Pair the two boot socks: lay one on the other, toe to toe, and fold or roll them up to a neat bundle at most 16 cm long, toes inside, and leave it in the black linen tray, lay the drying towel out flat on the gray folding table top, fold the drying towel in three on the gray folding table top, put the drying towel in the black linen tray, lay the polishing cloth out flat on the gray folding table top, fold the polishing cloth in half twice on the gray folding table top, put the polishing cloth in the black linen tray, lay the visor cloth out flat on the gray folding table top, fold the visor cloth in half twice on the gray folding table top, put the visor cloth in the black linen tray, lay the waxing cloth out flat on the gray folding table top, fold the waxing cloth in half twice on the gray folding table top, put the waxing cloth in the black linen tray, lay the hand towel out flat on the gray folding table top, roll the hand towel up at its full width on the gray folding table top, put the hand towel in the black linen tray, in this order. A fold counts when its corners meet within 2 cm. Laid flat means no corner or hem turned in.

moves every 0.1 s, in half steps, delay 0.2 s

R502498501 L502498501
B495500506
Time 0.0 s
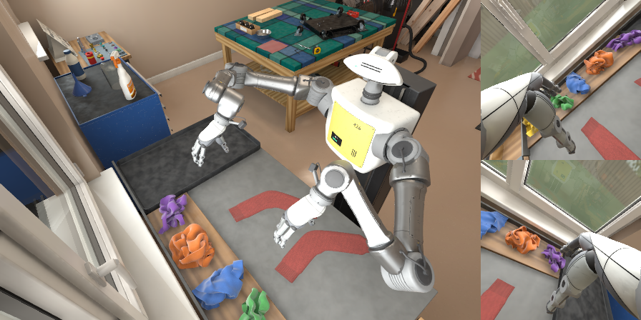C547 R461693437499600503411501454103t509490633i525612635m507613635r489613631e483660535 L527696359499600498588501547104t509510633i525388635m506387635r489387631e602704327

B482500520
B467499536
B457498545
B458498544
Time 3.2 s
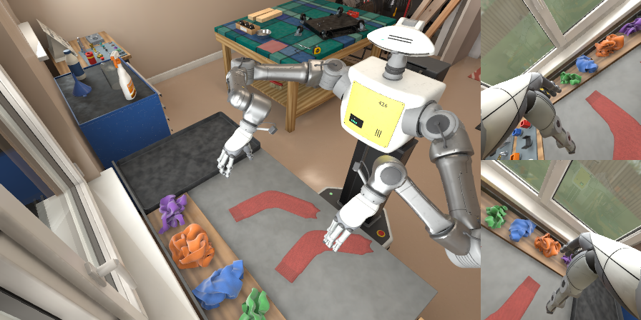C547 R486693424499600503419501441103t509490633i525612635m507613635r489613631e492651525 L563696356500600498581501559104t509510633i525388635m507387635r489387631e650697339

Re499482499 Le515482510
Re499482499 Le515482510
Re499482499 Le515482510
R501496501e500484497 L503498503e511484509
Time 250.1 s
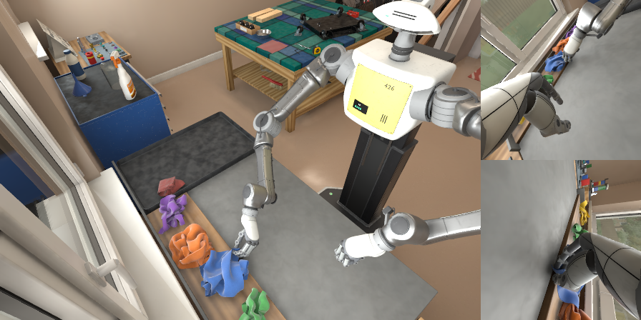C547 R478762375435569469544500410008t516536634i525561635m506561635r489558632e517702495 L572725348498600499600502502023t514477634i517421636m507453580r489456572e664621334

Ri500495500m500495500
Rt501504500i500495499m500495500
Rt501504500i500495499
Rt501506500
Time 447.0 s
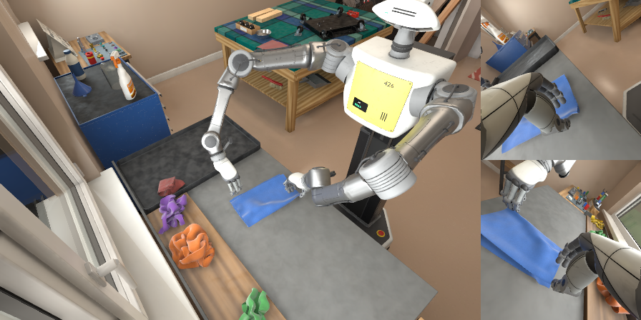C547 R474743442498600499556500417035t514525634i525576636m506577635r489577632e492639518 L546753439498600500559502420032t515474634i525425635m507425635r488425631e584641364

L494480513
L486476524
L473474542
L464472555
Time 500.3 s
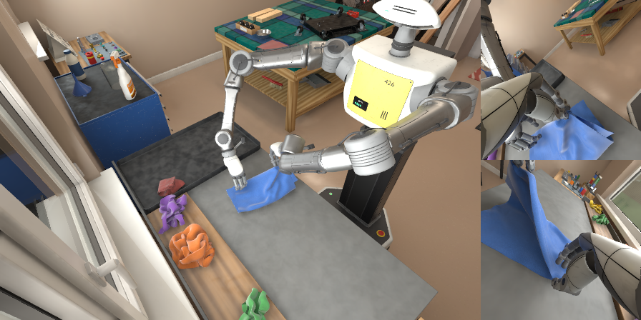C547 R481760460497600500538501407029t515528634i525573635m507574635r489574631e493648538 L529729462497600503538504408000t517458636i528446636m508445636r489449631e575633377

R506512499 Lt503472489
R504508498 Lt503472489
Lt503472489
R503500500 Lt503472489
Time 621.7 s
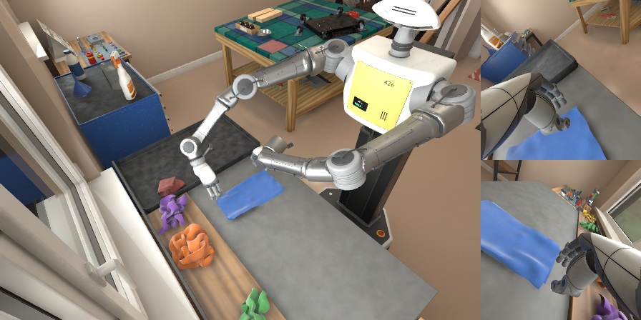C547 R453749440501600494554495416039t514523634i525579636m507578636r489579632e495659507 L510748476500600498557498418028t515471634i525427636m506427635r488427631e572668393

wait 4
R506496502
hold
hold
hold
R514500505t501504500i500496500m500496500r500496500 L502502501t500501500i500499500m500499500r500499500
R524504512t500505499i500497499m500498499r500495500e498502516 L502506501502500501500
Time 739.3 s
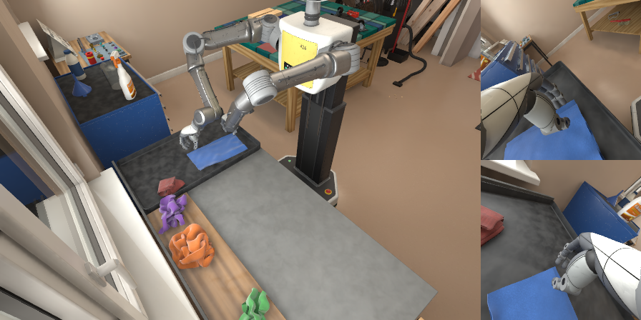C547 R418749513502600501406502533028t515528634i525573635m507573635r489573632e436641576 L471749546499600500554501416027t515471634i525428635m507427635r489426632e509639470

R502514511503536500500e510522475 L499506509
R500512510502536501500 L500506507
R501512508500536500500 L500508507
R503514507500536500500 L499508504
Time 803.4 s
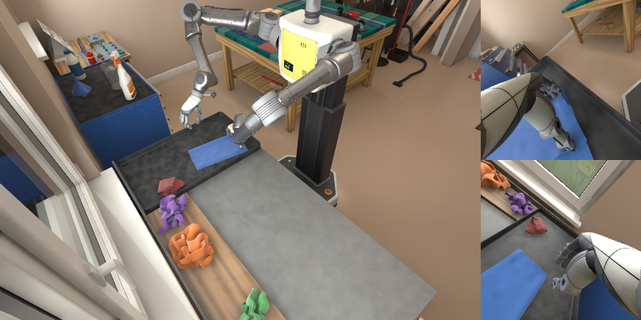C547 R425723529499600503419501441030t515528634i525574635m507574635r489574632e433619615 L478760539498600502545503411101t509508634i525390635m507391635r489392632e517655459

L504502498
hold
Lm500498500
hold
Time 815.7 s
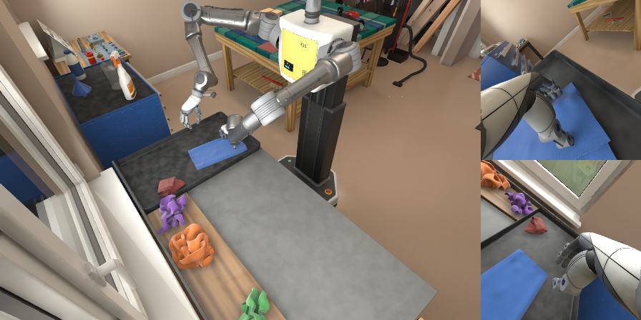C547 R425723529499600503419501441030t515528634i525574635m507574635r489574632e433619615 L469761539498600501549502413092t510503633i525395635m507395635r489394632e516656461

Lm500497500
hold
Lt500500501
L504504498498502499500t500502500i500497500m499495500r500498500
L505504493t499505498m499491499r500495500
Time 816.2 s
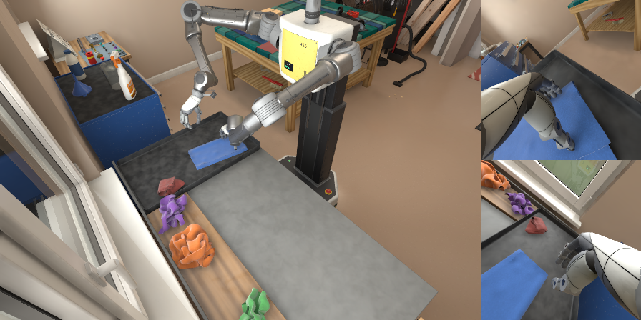C547 R425723529499600503419501441030t515528634i525574635m507574635r489574632e433619615 L469761538497600502549503413099t509507633i525393635m507392636r489392632e516657461

L505506489498502499500t499506498i500496500
Li500497500m500492500
L503504495t499506498m500494500
hold
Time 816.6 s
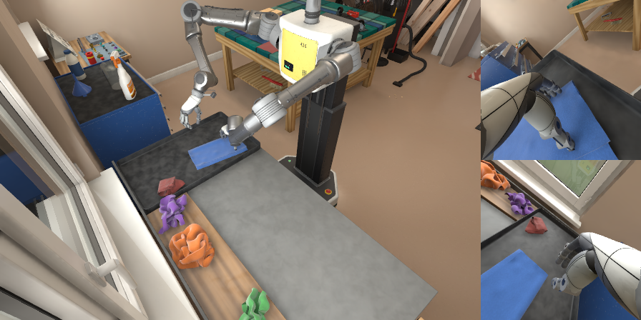C547 R425723529499600503419501441030t515528634i525574635m507574635r489574632e433619615 L469761537498600502548503412103t509508633i525389635m506388635r489388632e517657460

Lt500502499
Lt500500499i499499500m499497500
Lt500498500m499498500
L503502500t500497501m499499500
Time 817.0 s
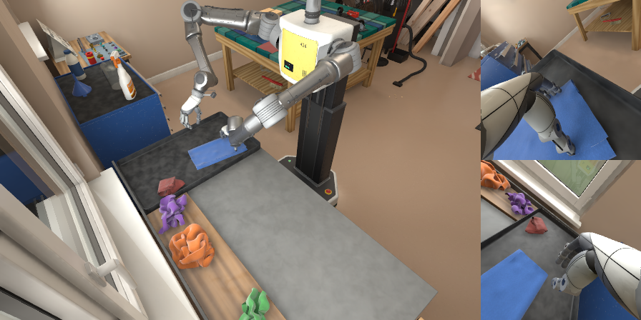C547 R425723529499600503419501441030t515528634i525574635m507574635r489574632e433619615 L469761537497600502548503412104t508513632i525388635m507384635r489387632e517657459

L503496500t501496501
L503490500t501494502m500501500
L503480500t500496501m500502500
L504472501t500501501m500503500
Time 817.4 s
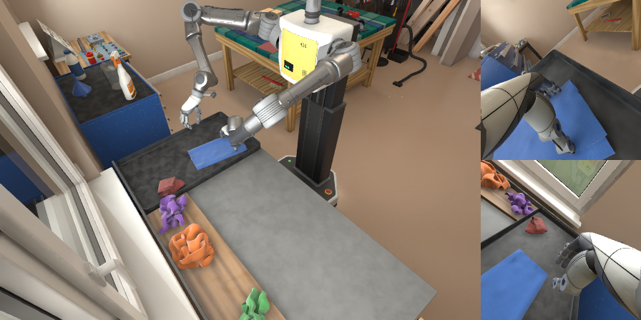C547 R425723529499600503419501441030t515528634i525574635m507574635r489574632e433619615 L469761537498600502548503412104t509510632i524387635m506383635r489387632e517657459

L508466503t499503500m500503500
L511460505
L516460509
L519464511
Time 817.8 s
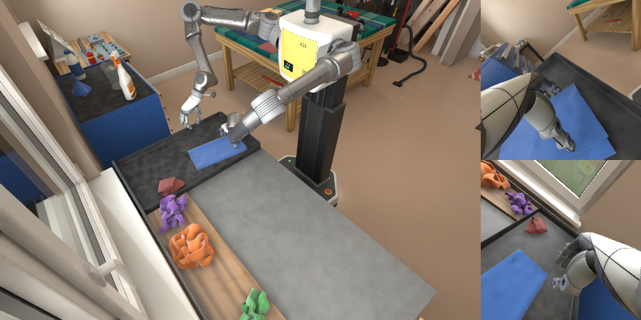C547 R425723529499600503419501441030t515528634i525574635m507574635r489574632e433619615 L470756537498600501548502412104t509509633i524387635m506386635r489387632e516651459

L514478508
L508492503
hold
hold
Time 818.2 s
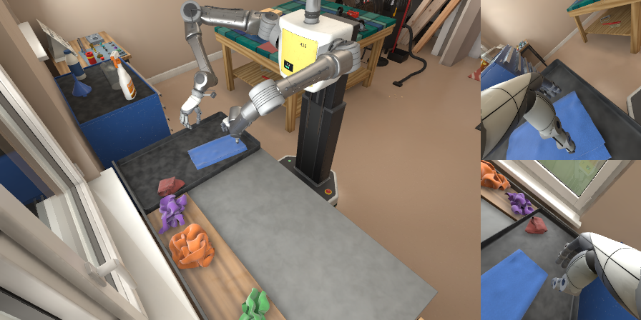C547 R425723529499600503419501441030t515528634i525574635m507574635r489574632e433619615 L472749539498600501548502412104t509510633i524387635m506387635r489387632e514643460

L506498495t501496501i500504501m500503501r500501500
L512498489t501493501i500507501m500506501r500505500
L520500482t502490500i501510500m500509500r500508500
L525502478t502490500i501510500m500510500r500510500
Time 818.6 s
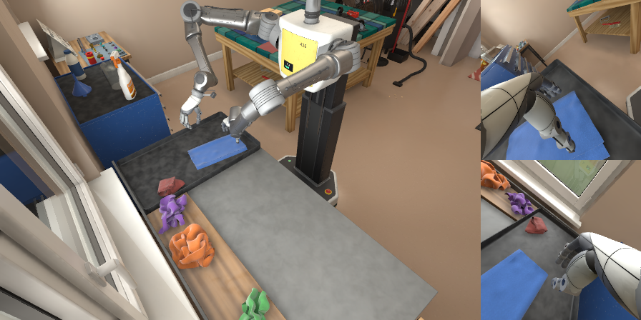C547 R425723529499600503419501441030t515528634i525574635m507574635r489574632e433619615 L473749538498600501548502412102t509508634i524390635m506389635r489388632e515643460

L524500476t502490500i500510500m500511500r500511500
L523500477t502490500i500510500m500511500r500511500
L521502478t502490500i500510500m500511500r500511500
L523502482498500499500t502489500i500511500m501511500r500511500
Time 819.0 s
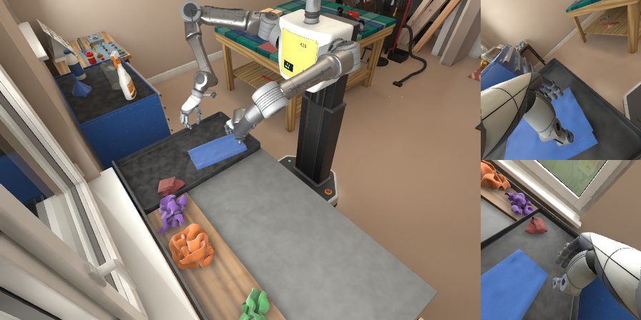C547 R425723529499600503419501441030t515528634i525574635m507574635r489574632e433619615 L478749534498600501548502412076t511495634i525403636m506401636r489401632e517642456

L520502482t502490500i500511500m501511500r500511500
L517504483t502490500i500511500m500511500r500511500
L516504484t501491501i500511500m500511500r500511500
L515504489t501491501i500511500m500511500r500511500
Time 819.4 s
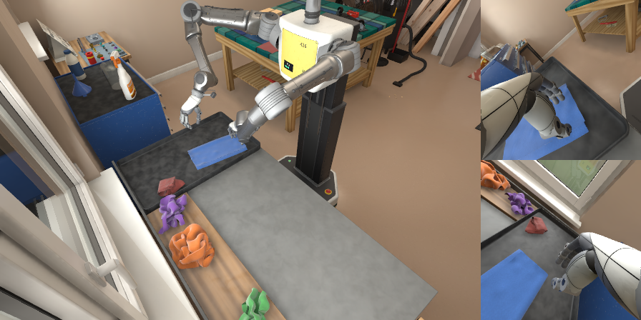C547 R425723529499600503419501441030t515528634i525574635m507574635r489574632e433619615 L481750530498600500548501412050t513482634i525417636m507415636r489415632e520642452

L512506489500498500500t501491500i500511500m500511500r500511500
L511508491t502490500i500508500m500511500r500511500
L509510491t501495500i500506500m500506500r500506500
L509514491t501496500i500505500m500505500r500505500
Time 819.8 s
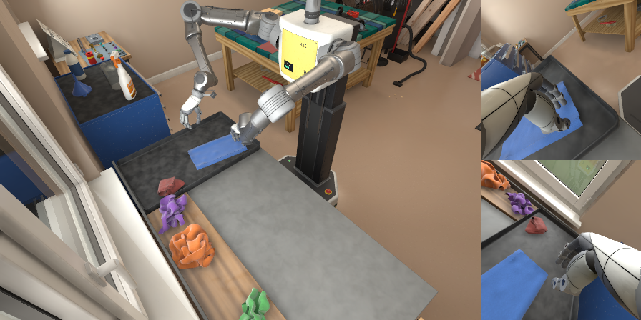C547 R425723529499600503419501441030t515528634i525574635m507574635r489574632e433619615 L484752527498600500549501413025t515471635i525430636m507429636r489429632e522643450

L507520493t501495500
L509522494t501492498i499505499m500504499
L508520496t500499500i500501500m500501500
L504514498t500499500
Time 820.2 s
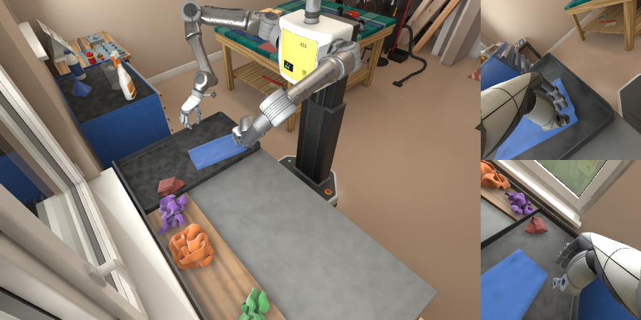C547 R425723529499600503419501441030t515528634i525574635m507574635r489574632e433619615 L485755525498600500549501413012t516464635i525436636m507436636r489435632e524646448

L503508500t500501501m500499500
Li500499500
hold
hold
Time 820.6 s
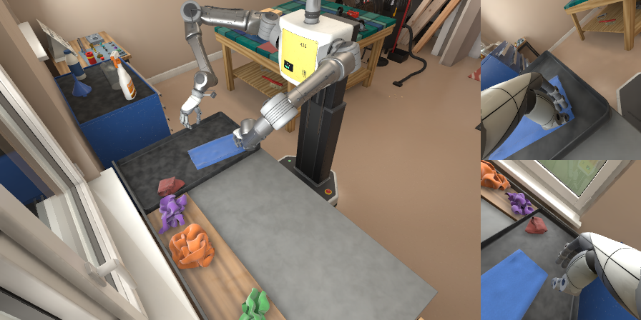C547 R425723529499600503419501441030t515528634i525574635m507574635r489574632e433619615 L486758525499600500549501413009t516462635i525437636m507436636r489435632e524650448

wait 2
L503502500
L503504500
L502504501
L502504501
L503504500
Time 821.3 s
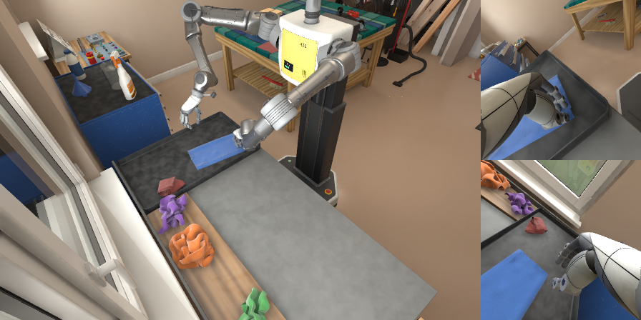C547 R425723529499600503419501441030t515528634i525574635m507574635r489574632e433619615 L486759525498600500549501413010t516462635i525436636m507436635r489435632e524650448

L504504501
L503504500
hold
hold
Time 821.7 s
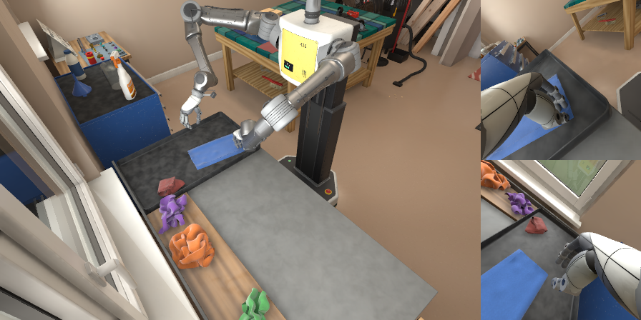C547 R425723529499600503419501441030t515528634i525574635m507574635r489574632e433619615 L486760525498600500549501413009t516462635i525437636m507436635r489435632e525651448

Lt500497500i500502500m500501500r500503500
L504502498t501494500i500505500m500505500r500506500
L505502496r500506499
L506502495t501494500i500505500m500505500r500506499
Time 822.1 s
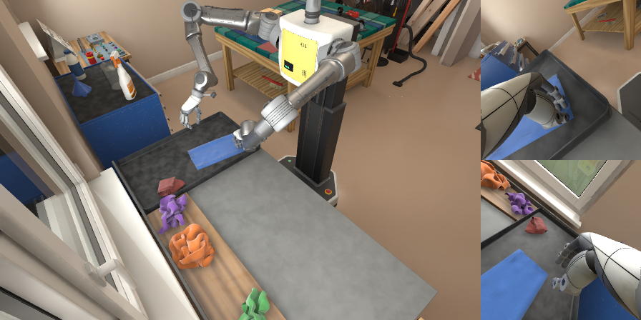C547 R425723529499600503419501441030t515528634i525574635m507574635r489574632e433619615 L485760525498600501549501413007t517461635i525438635m507437635r489437632e525652448

L506502495t501495500i500505500m500505500r500506500
Lt501495500i500505500m500505500
Lt501494499i500506499m500505500r500505500
L504504498t501495499m500505500
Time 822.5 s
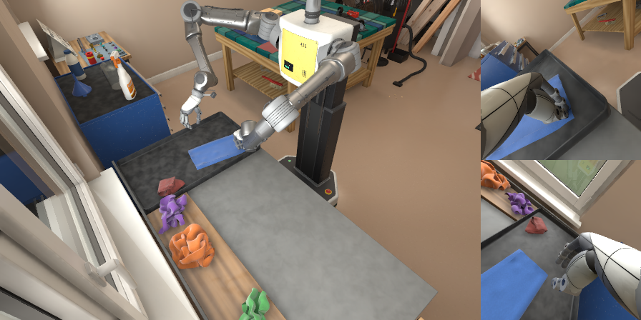C547 R425723529499600503419501441030t515528634i525574635m507574635r489574632e433619615 L486760524498600501549501413000t518455635i525444636m507443635r489444632e525652447

Lt501493497m500501499
Lt501488496i498506497m500502498
Lt502486495i498507497m499503498
Lt501487496
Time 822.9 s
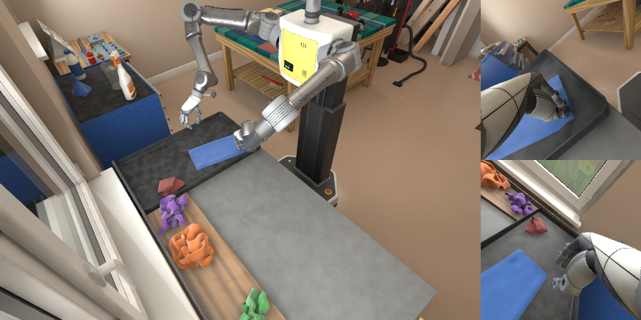C547 R425723529499600503419501441030t515528634i525574635m507574635r489574632e433619615 L486760524498600500549501413000t518454635i526446636m507446635r489448631e525652447

Lt501488496
L504500498t501488496
L504496498t501489496
L503490500t501489496
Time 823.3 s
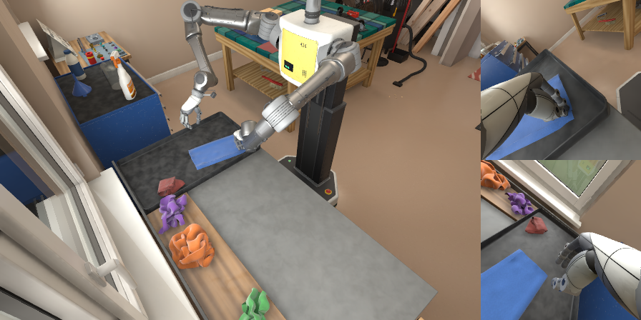C547 R425723529499600503419501441030t515528634i525574635m507574635r489574632e433619615 L486760524498600501549501413000t518452635i526445636m506448634r489448631e525652447

L502486501t501489497
L502484501t501489497
L503484500t501489496m500501500
L501488498t501489496
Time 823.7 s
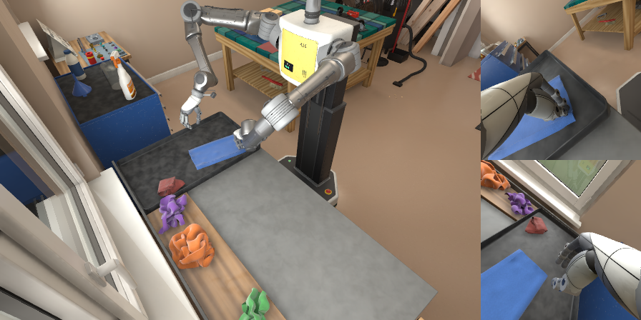C547 R425723529499600503419501441030t515528634i525574635m507574635r489574632e433619615 L486758524498600500549501413000t518451635i526445636m506448634r489448631e525650447

L503494500t501490496
Lt501490496i497509497
L503498500t499503500i498501500m501497501r500496500
hold
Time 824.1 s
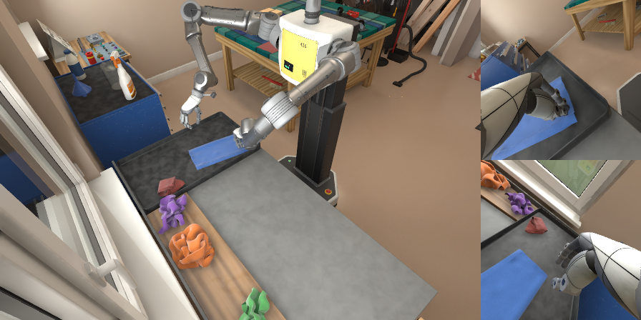C547 R425723529499600503419501441030t515528634i525574635m507574635r489574632e433619615 L486757524498600500549501413000t518451635i526445636m506448635r489448631e525648447

Li499501499r500497500
hold
Lm500499500
hold
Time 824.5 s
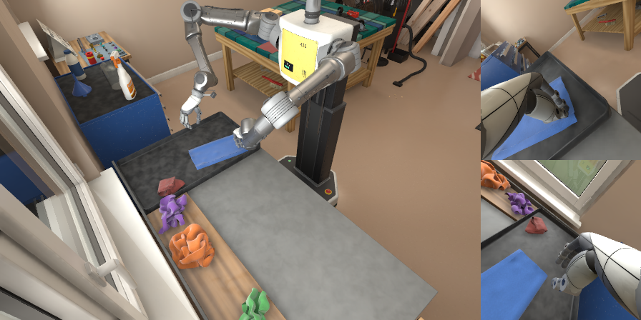C547 R425723529499600503419501441030t515528634i525574635m507574635r489574632e433619615 L486757524498600500549501413000t518455635i525446636m507446635r489445631e525648447

hold
Lt500497499i500499500
hold
hold
Lt501496499i500499500
Lm500501500
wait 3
Lt501497499m500499500
hold
hold
Lt501495499m500501500
hold
Li500499500
Lt500497499i501498500m499500500
Lt500498499
hold
hold
Lt501496499m501500500
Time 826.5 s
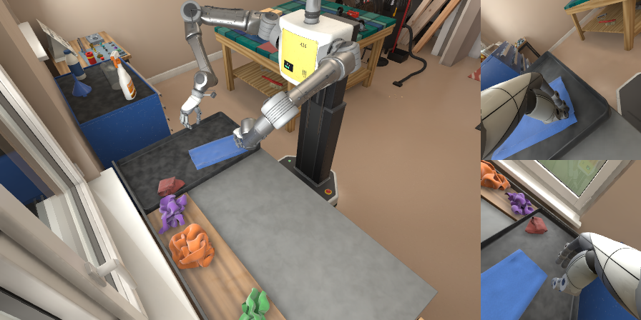C547 R425723529499600503419501441030t515528634i525574635m507574635r489574632e433619615 L486757524498600500549501413000t517457635i525448635m506446636r489445631e525648447

Li500499500
hold
Li500498500
Lt501497499
hold
Lt501496499
Lt501495499i500499500
hold
Lt501496499
Lt501497499i500498500
hold
hold
Lt501495499i501499500
hold
hold
Lt500498499i500498500
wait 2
Lt501495499i500499500
Lt501494499
hold
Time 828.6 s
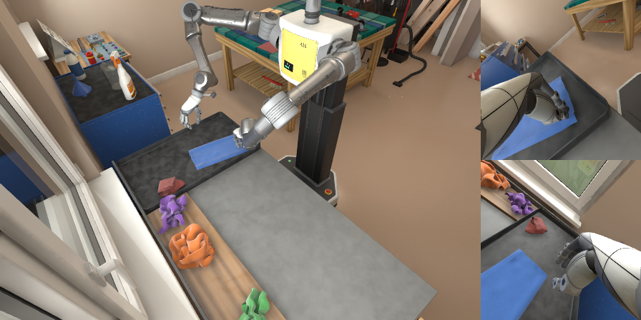C547 R425723529499600503419501441030t515528634i525574635m507574635r489574632e433619615 L486757524498600500549501413000t517457635i524448635m507446636r489445631e525648447

Lt501497499i501498500
L503494500t500498499i501494502m500499500r500499500
L503478495500494500500t499505500i501490502m500492501r500492501
L505456486500488500500t498515499i502482501m500484500r500485501
L504432476498484499500t497521499i500479499m500482499r500481500
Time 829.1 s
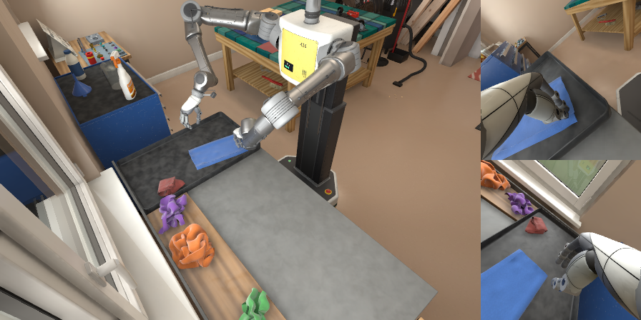C547 R425723529499600503419501441030t515528634i525574635m507574635r489574632e433619615 L486756524498600500549501413000t517456635i525447635m507445636r489445631e525648447

L507418473498480499500i500482498m500487499r500488499
L506420470498478499500m500490500r500490499
L506432470500478500500
L506450467500474500500
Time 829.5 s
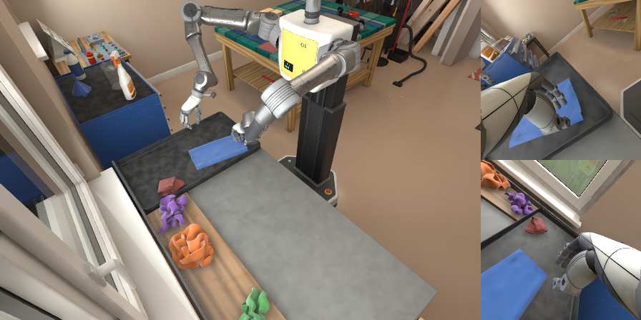C547 R425723529499600503419501441030t515528634i525574635m507574635r489574632e433619615 L487744520499600499558500419032t514474634i525425636m507427635r489426631e525632446

L505464462500470500500
L503470461500468500500e514454500
L504470459500468500500
L504470459498468499500
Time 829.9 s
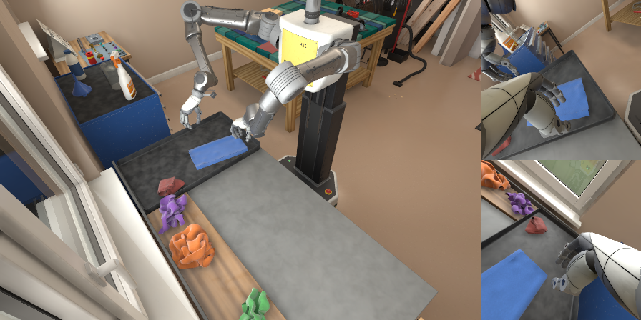C547 R425723529499600503419501441030t515528634i525574635m507574635r489574632e433619615 L487732513499600499573500432040t514477634i525421636m507422635r489421631e529618444

L505472457498468499500
L507474456500468500500
L506474453499468502500
L507472451499468502500e528474485
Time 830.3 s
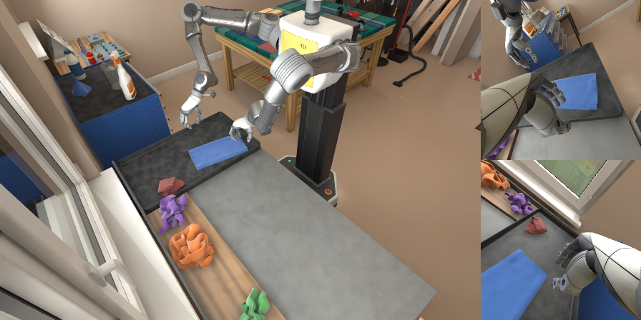C547 R425723529499600503419501441030t515528634i525574635m507574635r489574632e434619616 L488726504500600499587500451040t514477634i525421636m507422635r489421631e533609444

L506474450498466499500e534480480
L506476450498466499500
L505480447500468500500e540494474
L506478446499468502500e547502465
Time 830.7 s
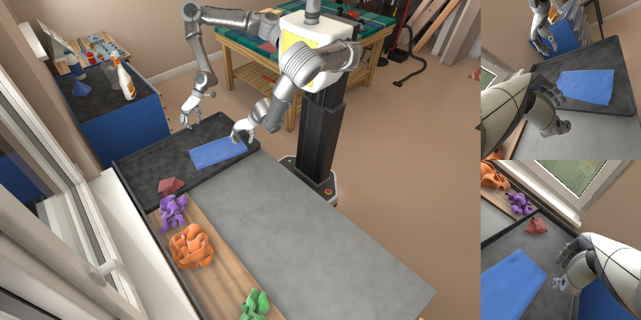C547 R425723529499600503419501441030t515528634i525574635m507574635r489574632e433619616 L488721494500600499596500474040t514477634i525421636m507422635r489421631e540603440

L509480443499468502500e550506464
L506480443497468500500e547508467
L506484443498468499500e547514467
L507486441500468500500e550518467
